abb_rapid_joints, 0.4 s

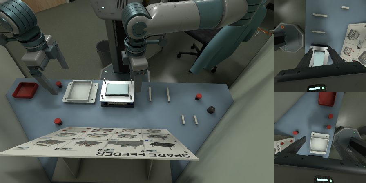R joints 107 42 -106 113 -81 80 -21, 553 -202 118, 0 1 -100, -100 1 0, 128. L joints 96 32 -92 108 -85 90 1, 568 118 122, 1 0 -100, 97 25 1, 68. Torso joints 624. Base. Camera 921 121 578, -56 1 -83, -1 100 2
T_ROB_R: MoveAbsJ [106.9,41.8,-106.4,113.3,-80.6,80.2,-20.7], vmax, fine, tool0;
T_ROB_R: g_MoveTo 127.9;
T_ROB_L: MoveAbsJ [96.4,31.9,-91.8,108.1,-84.9,89.7,0.9], vmax, fine, tool0;
T_ROB_L: g_MoveTo 67.9;
Set_torso [623.9];
Set_base [0.0,0.0,0.0];

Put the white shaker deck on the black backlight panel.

T_ROB_R: MoveAbsJ [102.7,34.0,-107.2,111.8,-83.9,76.7,-14.1], vmax, fine, tool0;
T_ROB_R: g_MoveTo 128.0;
T_ROB_L: MoveAbsJ [97.4,46.3,-94.0,111.3,-85.3,89.3,18.2], vmax, fine, tool0;
T_ROB_L: g_MoveTo 38.9;
Set_torso [621.7];
